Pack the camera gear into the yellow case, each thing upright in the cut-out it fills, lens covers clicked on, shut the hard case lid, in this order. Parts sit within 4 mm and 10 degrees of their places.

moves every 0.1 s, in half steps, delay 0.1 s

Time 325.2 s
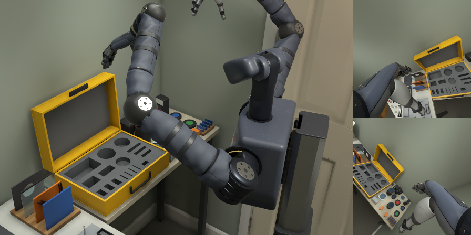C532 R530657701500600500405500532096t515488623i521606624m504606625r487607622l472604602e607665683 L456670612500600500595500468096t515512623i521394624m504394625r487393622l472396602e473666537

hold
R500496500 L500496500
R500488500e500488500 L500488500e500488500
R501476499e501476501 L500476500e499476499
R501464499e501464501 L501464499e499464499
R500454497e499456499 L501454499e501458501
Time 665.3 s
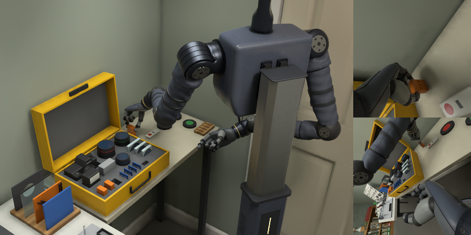C532 R531777652438509422433547558035t515512624i515581625m507544574r490541566l479539559e644742635 L451804726475591467580500440019t515478625i515432625m506457572r490460564l479461558e490739649

Lt503466488i505531488m500500497r500500497l501499497
Lt503467489m500500497r500500497
Lm500500497r500500497l500500498
L500498500m500500497r500500497l500500498
L500490500
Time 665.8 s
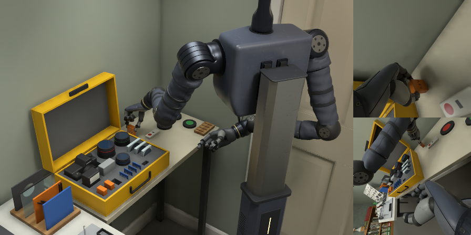C532 R531777652438509422433547558035t515512624i515581625m507544574r490541566l479539559e644742635 L451804726475591467580500440019t515478624i514432625m506456568r490460560l479461554e490739649

L499474499m500500497r500499497l500499498
L500452489
L504426473m500500497e479510459
L506416452e475512443
L506420435t502468489m500499498r500499499l500499499
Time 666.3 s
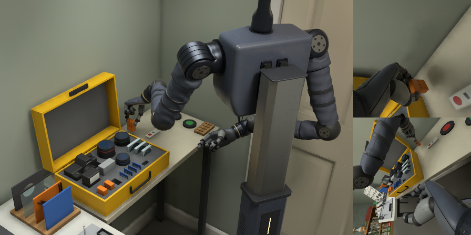C532 R531777652438509422433547558035t515512624i515581625m507544574r490541566l479539559e644743635 L451790721475591468580501440019t515478624i514432625m506456564r490459557l479460552e486741641

L506432421
L502442411
L496450405m500499500r499499499l500499500
L491460402499498499500
L491466400
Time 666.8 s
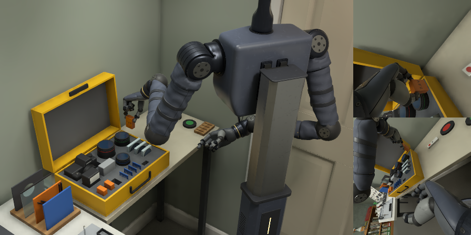C532 R531777652438509422433547558035t515512624i515581625m507544574r490541566l479539559e644742635 L451775700475591468580501440020t515478624i515432625m506455563r490458556l478458551e483743623

L489472398e479484405
L488478397e481476401
L489484395e488472397
L489488395e495466395
L489490395e499458394
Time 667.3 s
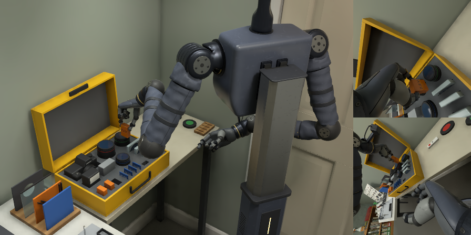C532 R531777652438509422433547558035t515512624i515581625m507544574r490541566l479539559e644742635 L448769670475591467580500440020t515478624i515431625m506455563r490458556l478458551e478736591

L489496395e506448393
L492502395e513440394
L492506395e522434397
L491512397499498501500e530430403
L491520397e537428413
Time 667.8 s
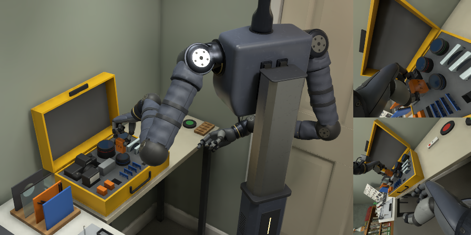C532 R531777651438509422433547558035t515512624i515581625m507544574r490541566l479539559e644742635 L445770642476591467581500441020t515478624i515431625m506455563r490458556l478458551e483720562

L493530400e544430422
L495538409e544442439
L496542431
L497540455
L499532479
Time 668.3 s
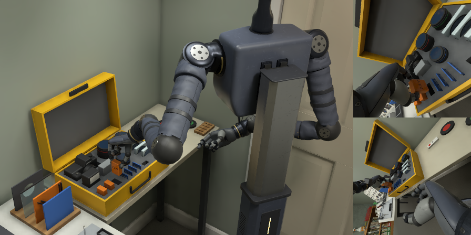C532 R531777651438509422433547558035t515512624i515581625m507544574r490541566l479539559e644742635 L444780621475591467581500441020t515478624i515431625m506455563r490458556l478458551e493707548

L499522493
L500512497
L501506499
hold
hold
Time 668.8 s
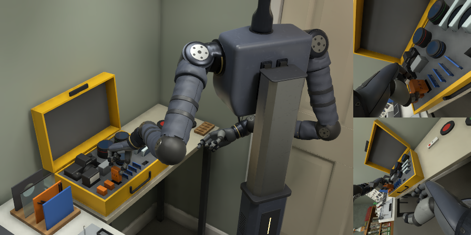C532 R531777651438509422433547558035t515512624i515581625m507544574r490541566l479539559e644742635 L444783619475591467581500441020t515478624i515431625m506455563r490458556l478458551e494708548

hold
L497500500500498494500
L494500500501498490500
L494502500501498493500
L499504501
L501508501
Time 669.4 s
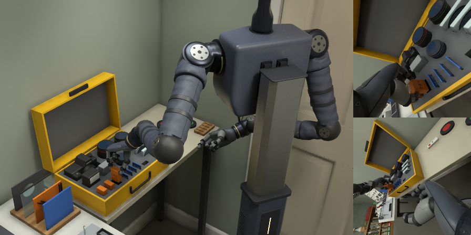C532 R531777652438509422433547558035t515512624i515581625m507544574r490541566l479539559e644742635 L443784619480592467582497442020t515478624i515431625m506455563r490458556l478458551e492707549

L501510499
L500510500
L500510500
L500512500
L500512500
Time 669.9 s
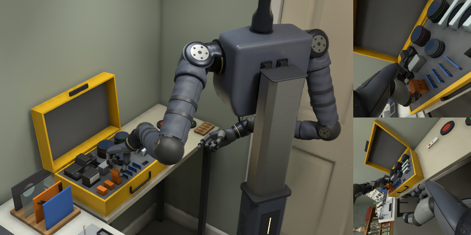C532 R531777652438509422433547558035t515512624i515581625m507544574r490541566l479539559e644742635 L443786619480592467582497442020t515478624i515431625m506455563r490458556l478458551e493709549

L501510501
L503510500
L500510500e494500503
L500512500e494500503
L500512500e499504501
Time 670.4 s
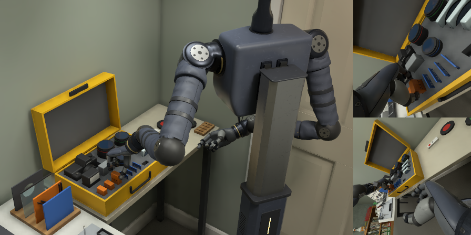C532 R531777652438509422433547558035t515512624i515581625m507544574r490541566l479539559e644742635 L443789620480592467582497442020t515478624i515431625m506455563r490458556l478458551e493710550

L500510500e501506501
L500510500e501504501
L500510500e503504503
L500512500
L501510501
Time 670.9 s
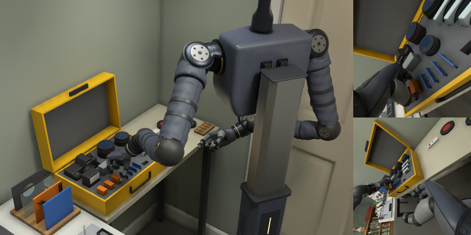C532 R531777652438509422433547558035t515512624i515581625m507544574r490541566l479539559e644742635 L443793619480592467582497442020t515478624i515431625m506455563r490458556l478458551e493712551

L501508501
L501506499
hold
hold
L499504499
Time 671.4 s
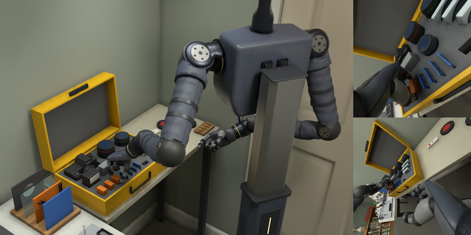C532 R531777652438509422433547558035t515512624i515581625m507544574r490541566l479539559e644742635 L443794620480592467582497442020t514478624i515432625m506455563r490458556l478458551e494713552

hold
Lt502475493i504523493
Lt501491498i501508498
L499502499t500501500i500499500
Lt500502500i500498500
L500500497t500503500i500497500
Lt500503500i500496500
L500494500t500506500i500492500m500501505r500500503l501502503
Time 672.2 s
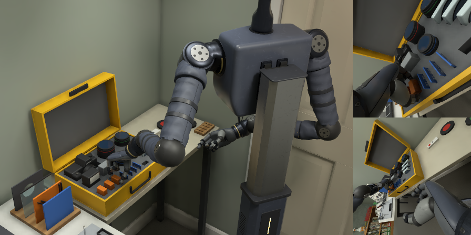C532 R531777652438509422433547558035t515512624i515581625m507544574r490541566l479539559e644742635 L443794619480592467582497442025t514481624i515428625m506455563r490458556l478458551e494712551

L501476504t500504500i500494500m500502507r500501504l500501503
L503460511501500499500t501502500m500502507r500502507l500501504
L511452542503500497500m500500506r500500504l500501502
L521452575506500494500m500500505r500500504l501502504
L525462596510500493500t500499500l501501504e470542541
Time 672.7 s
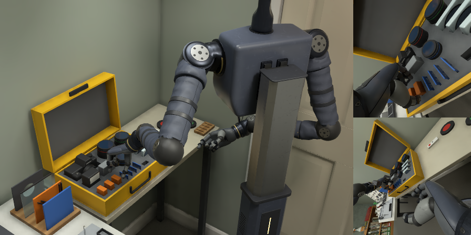C532 R531777651438509422433547558035t515512624i515581625m507544574r490541566l479539559e644742635 L444787623481593468582497442031t515486624i515422625m506457571r490459562l478460555e492711551

L525474602514500492500r500500502l501501503
L526484603517500489500r500500502
L528490602518500487500r500501501l500500501
L528496602520500486500r500501501
L526500603521500485500e493548566
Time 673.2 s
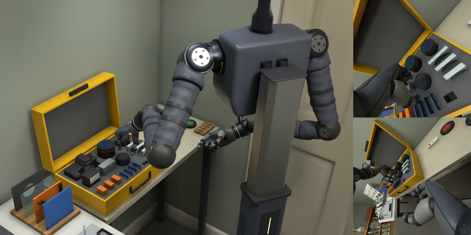C532 R531777652438509422433547558035t515512624i515581625m507544574r490541566l479539559e644742635 L452780651489597480581497442031t515485624i515421625m506457574r490459566l479461559e487725565

L526504603523500483500
L526508601526500483500
L526514601527500482500
L526518598527500482500
L526524598528500483500
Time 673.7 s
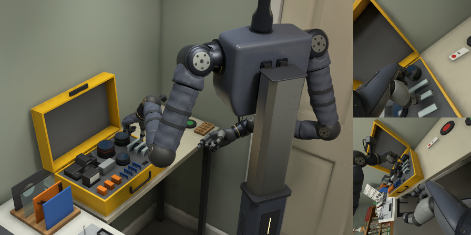C532 R531777652438509422433547558035t515512624i515581625m507544574r490541566l479539559e644742635 L460783682506600504581497441031t515485624i515421625m506457574r490460566l478461560e488739586

L525528596530500482500
L526536595531500480500
L524544592531498480500
L522556585528498480500
L519564576526500483500e510514552
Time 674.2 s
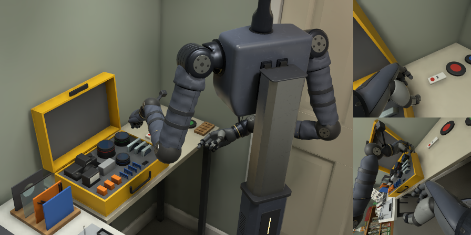C532 R531777652438509422433547558035t515512624i515581625m507544574r490541566l479539559e644742635 L468792709523593530581499441031t515485624i515421625m506457574r490460566l478461560e494745602

L512564558520500489500e504508544
L507558538513498493500
L504546518507498496500
L503532506
L500516500
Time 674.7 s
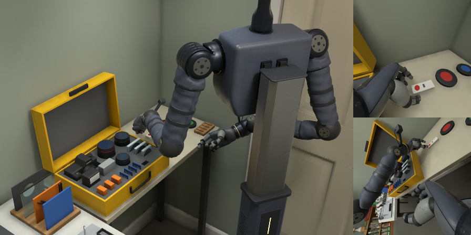C532 R531777652438509422433547558035t515512624i515581625m507544574r490541566l479539559e644742635 L471805721531586541581499441031t515485624i515421625m506457574r490460566l478461560e495747610

hold
hold
hold
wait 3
L499500499
hold
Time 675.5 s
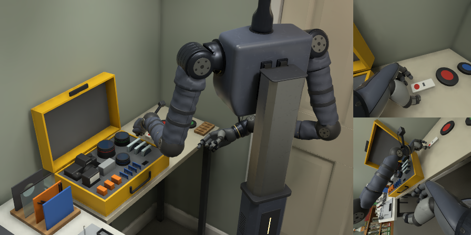C532 R531777652438509422433547558035t515512624i515581625m507544574r490541566l479539559e644742635 L471807721531586542581499441031t515485624i515421625m506457574r490460566l478461560e496747611

hold
hold
L501504501500502500500t500498500i500502500
L500506503500504500500t501491499i501509499m500500499r500500499l501500499
L499508504501504501500t500497500i500503500m500499500r501500500l501500500
L497510503501504501500t500491499i501509499m500500498r500500498l501500499
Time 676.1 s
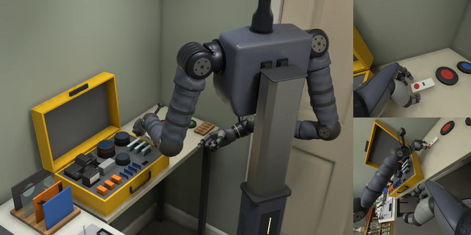C532 R531777652438509422433547558035t515512624i515581625m507544574r490541566l479539559e644742635 L471808721531586541580500440023t515480624i515427625m506457574r490460566l479461559e494747611

L499518501t500503500i500497500m500500501r500500501l500500501
L499526501t500503500
L501522501r500500501
L500512500
hold
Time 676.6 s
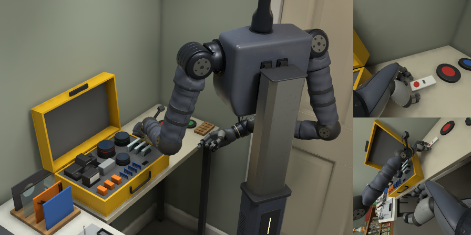C532 R531777652438509422433547558035t515512624i515581625m507544574r490541566l479539559e644742635 L470813722532585541579500439026t516481624i515424625m506457574r490460566l479461560e493747613

hold
Lt499501501
hold
Lt499497500i500503500
Lt499488500i500511501
L501504501t499488500
Lt498488500i500511500
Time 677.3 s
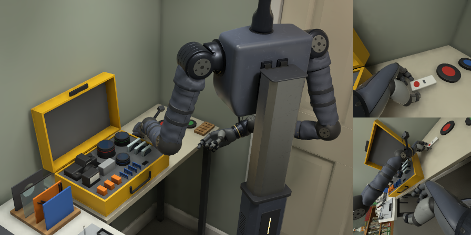C532 R531777651438509422433547558035t515512624i515581625m507544574r490541566l479539559e644742635 L470813722532586541579500439018t517476625i515430626m506457574r490460566l479461560e493747613

Lt499498499i500504499
Lt500488496i502514496m500500498r500500498l500500498
Lt501476491i504524491m500500497r500500497l501500497
Lt502468487i505530487m500500497r500500497
L501498499t502469488m500500497r500500497l501499497
L501482499499502501500i505531487m500500497r500500497
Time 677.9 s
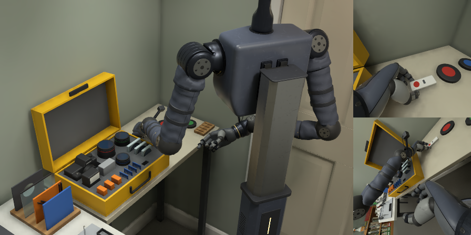C532 R531777652438509422433547558035t515512624i515581625m507544574r490541566l479539559e644742635 L470813722531586541579500439012t517472624i516434625m507456571r490460563l479461557e494747613

L500460497499504507500t502473490i504528489m500500497r500500497l500500498
L501442490497512517500t501481494i503520493m500500497r500500497l500500498
L504432482497518525500t500486496i502514496m500500497l500500498
L506436477497522528500t501484495i503516495m500500497r500499497l500499498
L506448475496522530500t501480494i503519494m500500497l500499498
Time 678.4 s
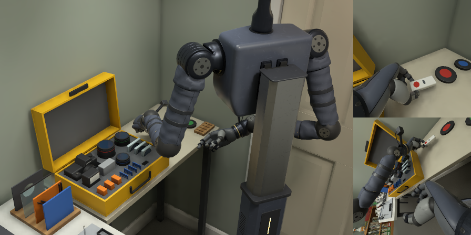C532 R531777652438509422433547558035t515512624i515581625m507544574r490541566l479539559e644742635 L470802719524590537574508433013t516473624i515434625m507456567r490460559l479460554e492746607

L506456472496522530500t502477493i504522492m500500497
L507460468496522530500t501485497i502515496m500499498r500499498l500499498
L509464466496522530500m500499498
L509466463497520528500t501485496r499499499l500499499
L510470462497520528500r499498500e478478457
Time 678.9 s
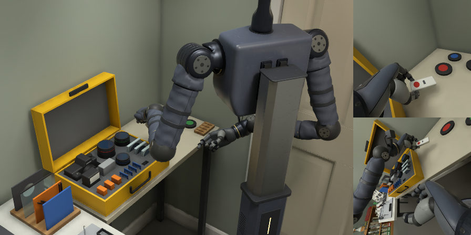C532 R531777652438509422433547558035t515512624i515581625m507544574r490541566l479539559e644742635 L471790711505595530554523419014t516473625i516434626m507455563r490459556l478459551e487742596

L509472460496522530500
L510476459496522530500r500499500
L512476458496522530500
L513478456496520530500
L512480455496520530500
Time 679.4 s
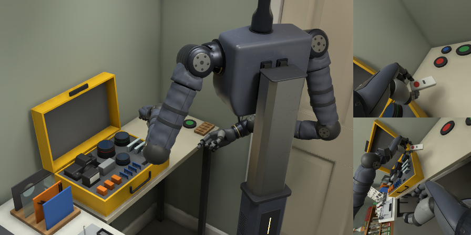C532 R531777652438509422433547558035t515512624i515581625m507544574r490541566l479539559e644742635 L473782699482594528526532409014t516473624i515433626m507455562r490457556l478458551e482734582

L510484453496522530500
L510484451496522530500
L510486451496520530500
L513488451496520530500
L512488449496522530500
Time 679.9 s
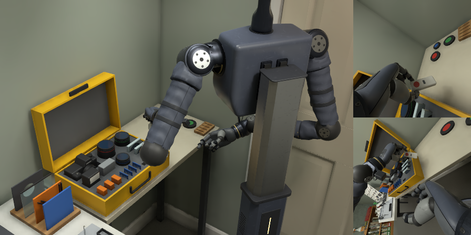C532 R531777652438509422433547558035t515512624i515581625m507544574r490541566l479539559e644742635 L476778686462588530499532405014t516473624i515433626m507455562r490457556l478458551e482726569

L510490448496522530500
L509492446496520530500
L507494445496520530500e514460455
L505498445496520530500
L502498445496520530500
